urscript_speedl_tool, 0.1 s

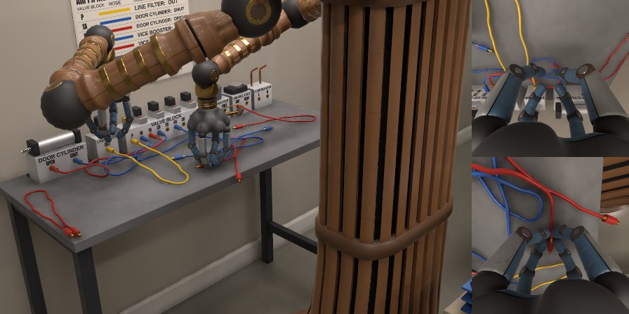R -111 748 1704, 0 100 0, -31 0 -95, 18, tips 0 -14 179, 17 1 179, 0 24 179, -22 0 179. L -402 617 1639, -3 100 3, -4 3 -100, 33, tips 0 26 179, 26 0 179, 0 -27 179, -27 0 179. Base. Camera 766, -2 40 92, 100 4 0

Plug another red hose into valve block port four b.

speedl(in_tool([0.000, 0.000, 0.000, 0.00, 0.00, 0.00]), a=5) # right
rq_move(238) # right
set_thumb([0.000, 0.017, 0.000]) # right
set_index([-0.015, 0.002, 0.000]) # right
set_middle([0.000, 0.000, 0.000]) # right
set_ring([0.000, 0.000, 0.000]) # right
speedl(in_tool([0.000, 0.000, 0.000, 0.00, 0.00, 0.00]), a=5) # left
rq_move(212) # left
set_thumb([0.000, 0.000, 0.000]) # left
set_index([0.000, 0.000, 0.000]) # left
set_middle([0.000, 0.000, 0.000]) # left
set_ring([0.000, 0.000, 0.000]) # left
set_base([0.000, 0.000, 0.00])
